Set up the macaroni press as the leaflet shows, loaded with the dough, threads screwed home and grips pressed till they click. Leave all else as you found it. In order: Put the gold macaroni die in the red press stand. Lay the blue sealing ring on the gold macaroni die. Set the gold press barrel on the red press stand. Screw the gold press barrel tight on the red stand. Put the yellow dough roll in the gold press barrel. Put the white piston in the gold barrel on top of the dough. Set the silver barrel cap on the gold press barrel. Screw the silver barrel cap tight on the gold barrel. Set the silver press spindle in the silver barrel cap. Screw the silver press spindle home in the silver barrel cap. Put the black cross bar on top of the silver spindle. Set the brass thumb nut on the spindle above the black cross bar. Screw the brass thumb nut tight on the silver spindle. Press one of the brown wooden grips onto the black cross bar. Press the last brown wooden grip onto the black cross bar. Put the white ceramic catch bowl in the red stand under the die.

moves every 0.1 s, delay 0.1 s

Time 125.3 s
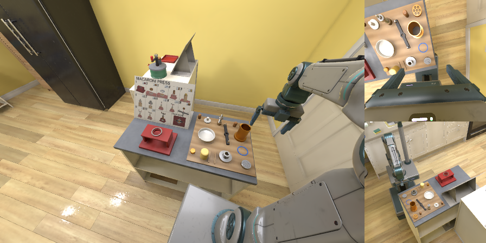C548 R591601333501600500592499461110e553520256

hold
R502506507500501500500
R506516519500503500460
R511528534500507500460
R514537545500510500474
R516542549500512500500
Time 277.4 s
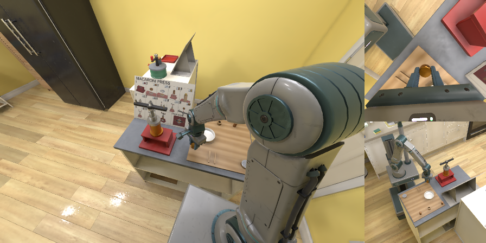C548 R514643339499600501444499583028e537524277

R490436503499489500500
R484437506499485500500
R477439509499483500500
R472442511500482500500
R466445513500482500500
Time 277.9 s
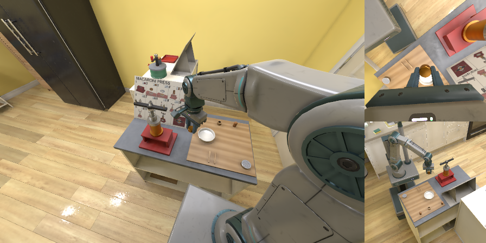C548 R508610341499600500428499570028e541521264

R462449515500481500500
R457454516500481500500e481507522
R453459518500481500500
R449464520500481500500
R448471522500482500500
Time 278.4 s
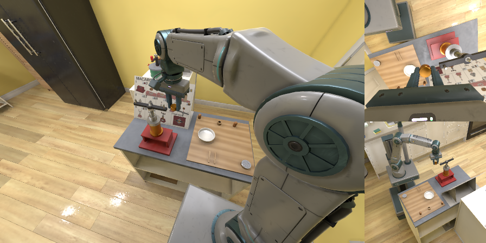C548 R487583348499600500409499542028e534523272

R448483522500483500500
R451495520500486500500
R465508515500491501500
R480518508500495501500
R492519503
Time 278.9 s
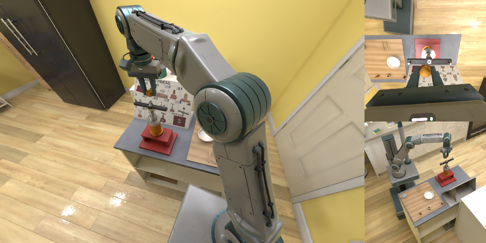C548 R464576357500600500401500517028e519534290

R497517501500499500500
R499512501
R500508500
hold
R500502500
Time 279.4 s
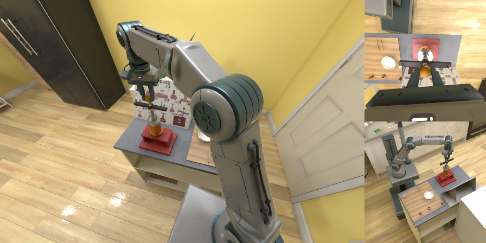C548 R461584358500600499401500515028e518535291

hold
hold
hold
hold
R501501500
R501503500
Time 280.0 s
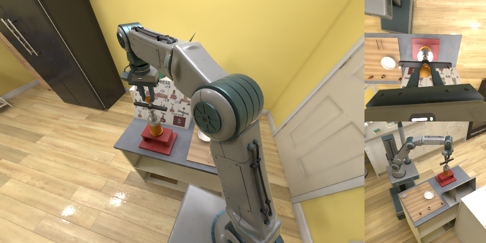C548 R461584358500600500401500515028e518535291

R501505500
R500505500
R500505500
R501506500
R501506500
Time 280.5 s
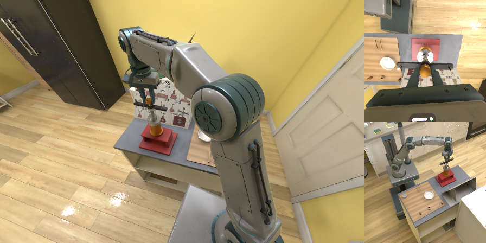C548 R461587358500600499401500515028e519535291

hold
R501501500
R501500500
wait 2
R501500500500514500500
R501500500500537500500
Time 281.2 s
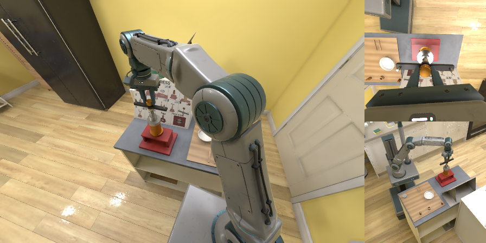C548 R461588358499600500401499515028e519535291

R501500500500553500500e492500493
R500501500500557500500
R500501500500557499500
R500501501500558500500
R500501501500558500500
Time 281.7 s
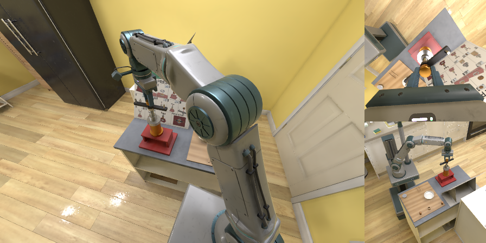C548 R462588359499600500447500585028e516535288

R500501501500558500500
R501501501500557499500
R501502501500557499500
R501502501500558500500e491500494
R500502501500558500500
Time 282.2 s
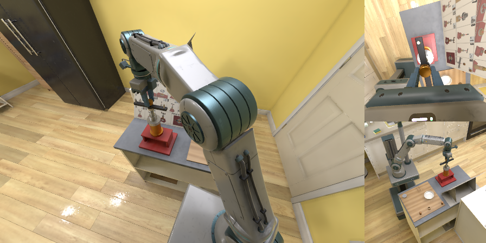C548 R463588359500600500547500588028e513535286

R500502501500558499500
R501501502500557500500
R501501501500557500500
R501502501500558499500
R501502501500558500500e489503495
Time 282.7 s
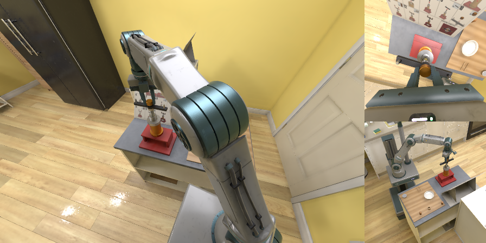C548 R464588358500600500600500504028e509535283

R502501502500558500500
R502501502500558499500
R502501502500558500500
R502501502500558500500
R502501502500557499500
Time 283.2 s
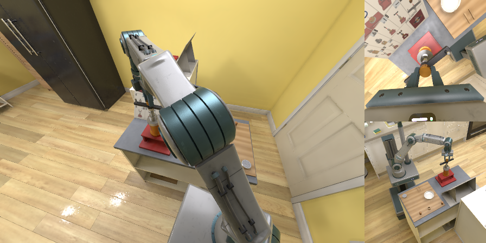C548 R463588357500600499553499415028e505536281

R502501501500557499500
R502501501500558499500e488505495
R502501501500544500500
R502501501500521500500
hold
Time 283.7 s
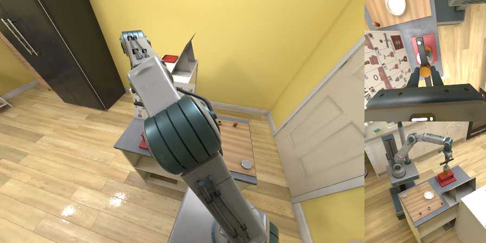C548 R462588357500600499459499409028e500538279

hold
R501500500500500500500
hold
hold
hold
R501500500500500500500
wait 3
R501500500500500500515
R501500500500500500512
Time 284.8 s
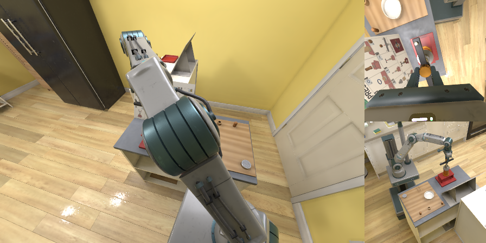C548 R462588356500600499454499411028e500538278

hold
hold
R499500500500499500500
R500500500500482500500
R501501501500460499500
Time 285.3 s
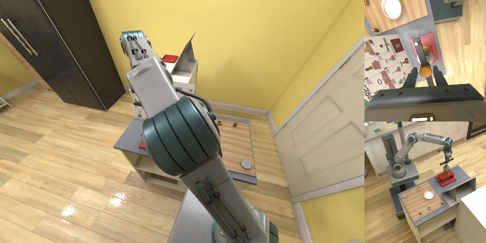C548 R462589356500600500455499411040e500538278

R502501501500447500500
R501500501500444500500
R500500500500443500500
R500500500500443500500
R500500500500443500500
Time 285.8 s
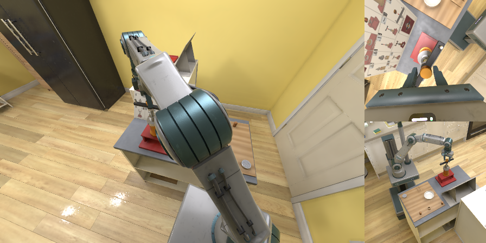C548 R463589357501600500540499408040e504537281

R501499499500443500500e505498503
R500500499500443500500
R500500499500443500500
R500500500500443500500
R501499500500443500500
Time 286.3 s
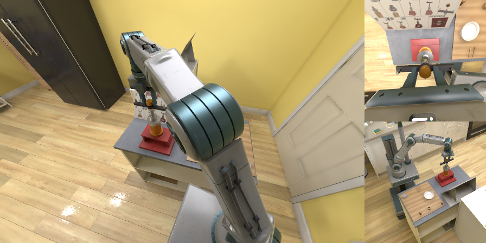C548 R464589358501600500599499488040e508535283

R500499500500443500500
R500499500500444500500
R500500500500444500500
R500500500500443500500
R500500500500443500500e504500503
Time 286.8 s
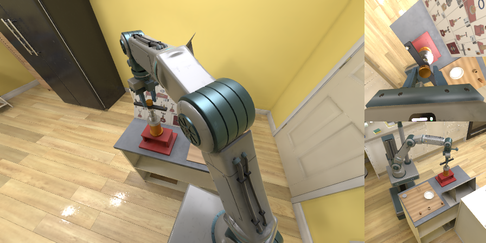C548 R463589359500600501561499579040e513535285

R500500500500443500500
R500500499500443500500
R501500500500443500500
R501500500500443500500
R500500500500443500500
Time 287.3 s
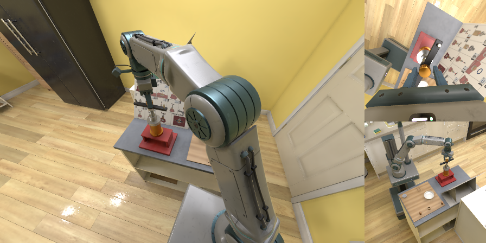C548 R462589359499600500463500593040e516534288

R500500500500443500500
R500500500500444500500
R500500500500458500500
R501500500500478500460e500499499
R501500500500492500500
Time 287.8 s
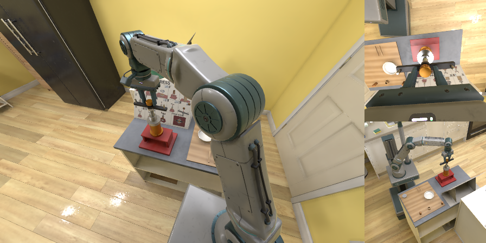C548 R461589358500600500403500522040e519535291

hold
R501500499500516500500
R500500499500539500500
R500500499500554500500
R500500499500558500500
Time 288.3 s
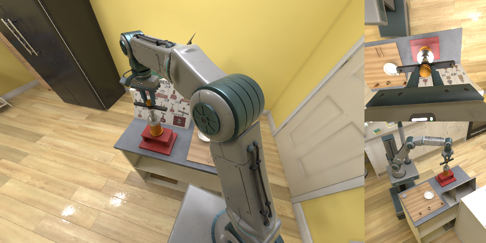C548 R461589358500600500408500539029e518535290

R500500499500558500500
R500500500501557500500
R500500500501557500500
R499500501500558500500e491501494
R499500501500558500500
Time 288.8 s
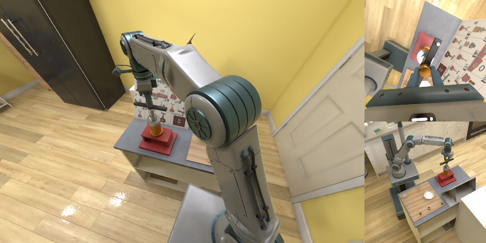C548 R463589359500600500488500599029e515534287

R499500501501557500500
R500500502501557500500
R500500502500558500500
R500500502500558499500
R500500502501558499500
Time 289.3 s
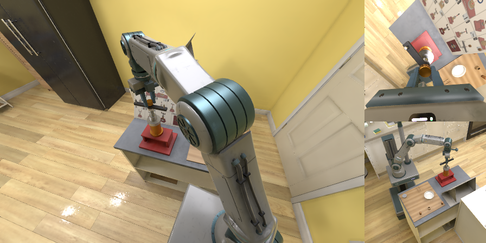C548 R464589358500600500580500560029e512535285

R500500503501558500500e490503495
R500500503501558500500
R501500503501558499500
R502500503500558499500
R502500503500558499500
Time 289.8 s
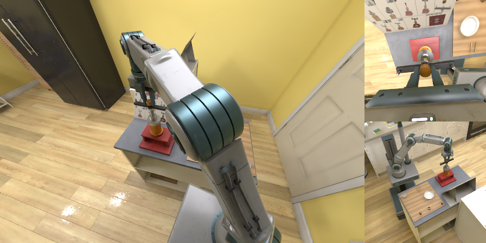C548 R463589357500600500592500460029e507536282

R503500503500557499500
R503500502500557499500e489504495
R504500502500558499500
R504500502500558499500
R504500501500557499500
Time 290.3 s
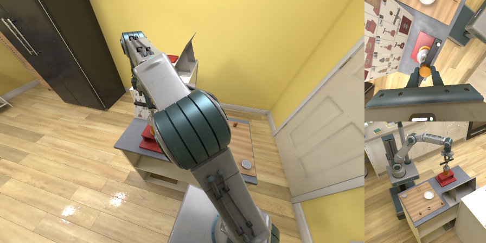C548 R462589356500600499512499401029e503537280

R504500501500541499500
R504500501499519499500
R503500500
hold
R501500500500500500500
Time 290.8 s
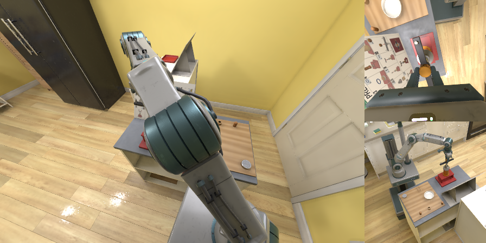C548 R462589357500600499455499411029e500538279

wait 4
R501500500
hold
hold
hold
R500500500500500500514
R500500500500500500512
hold
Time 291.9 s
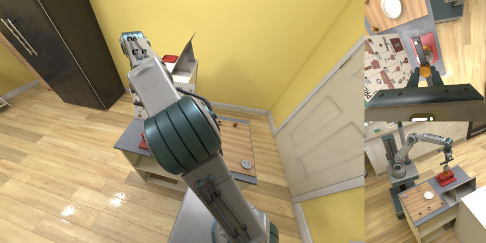C548 R461589357499600500455499411030e500538278

hold
R501500500500491500500
R502500500500470499500
R503499500500452499500
R502499500500444500500
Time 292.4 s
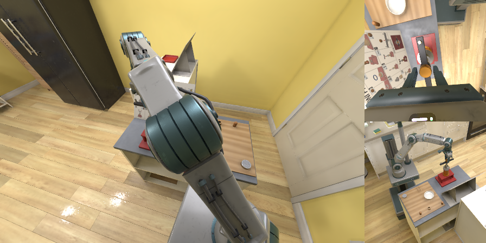C548 R462589356500600499472500404041e501538279

R500500500499443500500
R500500500499443500500
R500500500500443500500
R501500500500443501500
R500500499500443500500e506498503
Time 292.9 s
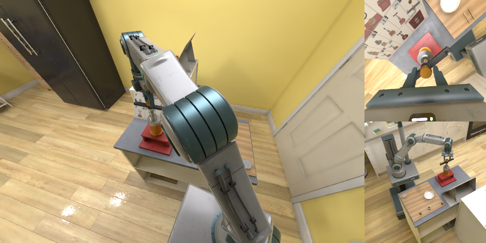C548 R464589357501600500568499427041e506536282

R500500500500443500500
R500499499500443500500
R501499500500444500500
R501500501500444500500
R500500500500443500500
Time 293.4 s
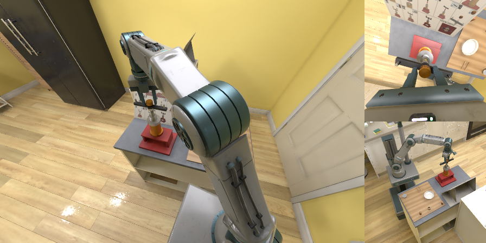C548 R464589358501600501598499521041e510535284

R500499500500443500500e504500504
R501499500500443500500
R500500500500443500500
R501501500500443500500
R500500500500443500500
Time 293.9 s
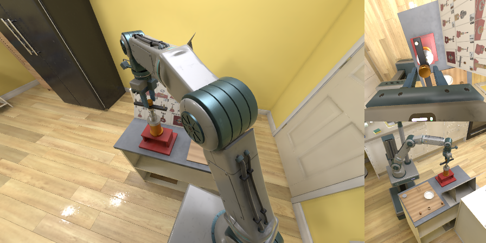C548 R463589359500600501532499595041e514534286

R499500499500443500500
R500500500500443500500
R501500500500443500500
R500499500500444500500e504500503
R500499499500444500500
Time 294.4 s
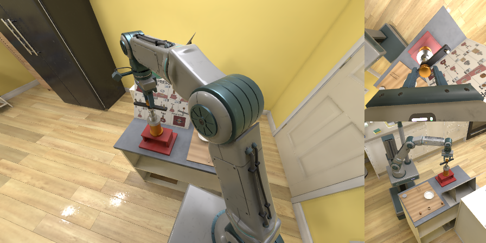C548 R462589359499600500434499575041e518534289

R500500499500451500500
R501500500500469500500
R500500500500486500460
hold
R500500500500508500500
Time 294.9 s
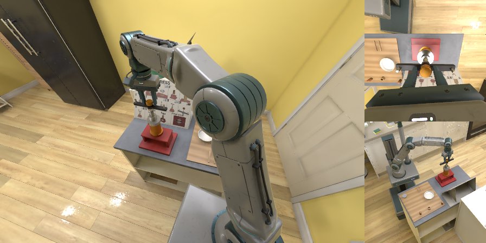C548 R461589358500600500401500515039e519535291

R500500501500530500500
R500501501500549500500
R500500501500557500500
R500500501500558500500
R500500501501558500500e492499492
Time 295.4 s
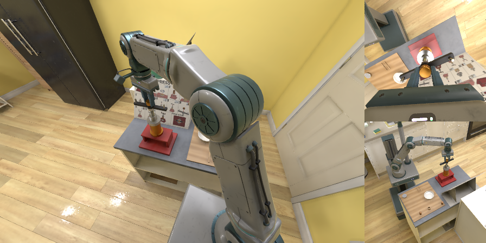C548 R461589359500600500426500568028e517535290

R500500501501558500500
R500500501501558500500
R500500501501557500500
R500500501501557500500
R500500501500558500500
